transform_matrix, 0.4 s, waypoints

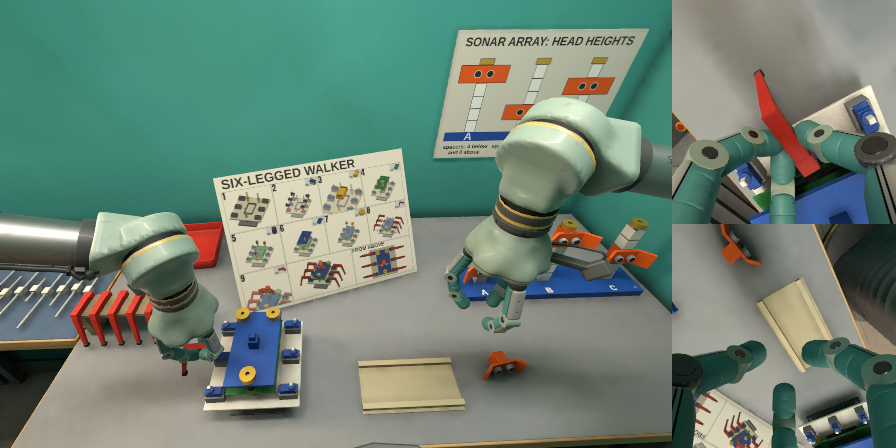R 348 -289 225, 0 0 -100, -34 94 0, 31, tips 0 -23 147, 20 11 147, -20 12 147. L 454 128 101, 7 4 -100, 98 -18 6, 7, tips 0 17 147, 5 -6 144, -7 -5 143. Base. Head -13 38. Camera 110 -21 603, 76 -18 -62, -23 -97 0
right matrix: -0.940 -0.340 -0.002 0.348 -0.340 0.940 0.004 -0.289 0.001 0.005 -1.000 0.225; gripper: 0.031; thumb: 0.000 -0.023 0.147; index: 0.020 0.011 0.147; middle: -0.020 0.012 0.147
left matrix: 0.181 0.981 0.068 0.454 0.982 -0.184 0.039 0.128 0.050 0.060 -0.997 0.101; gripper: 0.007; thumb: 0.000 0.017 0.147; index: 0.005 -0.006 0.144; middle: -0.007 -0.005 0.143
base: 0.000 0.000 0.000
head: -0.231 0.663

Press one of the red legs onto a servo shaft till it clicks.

right matrix: -0.940 -0.340 -0.004 0.348 -0.340 0.940 0.003 -0.289 0.003 0.004 -1.000 0.225; thumb: 0.000 -0.023 0.146; index: 0.020 0.011 0.146
left matrix: 0.224 0.966 0.126 0.454 0.974 -0.227 0.002 0.127 0.031 0.122 -0.992 0.094; gripper: 0.000; thumb: 0.000 0.003 0.140; index: -0.006 0.005 0.136; middle: 0.001 0.002 0.137
head: -0.233 0.663
